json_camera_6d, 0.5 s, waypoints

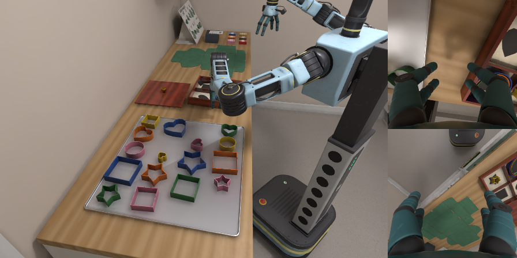R 416 -559 1374, 1 78 63, -78 40 -49, 112, tips 19 -66 131, 19 66 131, -19 66 131, -19 -66 131. L 109 -134 1210, 0 77 63, -5 -63 77, 53, tips 18 34 131, 19 -35 131, -19 -34 131, -19 34 131. Base. Camera 1589, 0 -78 -63
{"right": {"position": [0.416, -0.559, 1.374], "rotation": [0.631, 0.482, -0.607, -0.775, 0.399, -0.489], "gripper": 0.112, "thumb": [0.019, -0.066, 0.131], "index": [0.019, 0.066, 0.131], "middle": [-0.019, 0.066, 0.131], "ring": [-0.019, -0.066, 0.131]}, "left": {"position": [0.109, -0.134, 1.210], "rotation": [-0.999, 0.032, -0.036, -0.048, -0.633, 0.773], "gripper": 0.053, "thumb": [0.018, 0.034, 0.131], "index": [0.019, -0.035, 0.131], "middle": [-0.019, -0.034, 0.131], "ring": [-0.019, 0.034, 0.131]}, "base": [0.000, 0.000, 0.000]}

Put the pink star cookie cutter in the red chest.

{"right": {"position": [0.416, -0.559, 1.374], "rotation": [0.631, 0.483, -0.607, -0.775, 0.399, -0.489], "gripper": 0.112, "thumb": [0.019, -0.066, 0.131], "index": [0.019, 0.066, 0.131], "middle": [-0.019, 0.066, 0.131], "ring": [-0.019, -0.066, 0.131]}, "left": {"position": [0.076, -0.008, 1.052], "rotation": [-1.000, 0.009, 0.000, -0.006, -0.626, 0.780], "gripper": 0.054, "thumb": [0.018, 0.035, 0.131], "index": [0.019, -0.035, 0.131], "middle": [-0.019, -0.035, 0.131], "ring": [-0.019, 0.034, 0.131]}, "base": [0.000, 0.000, 0.000]}
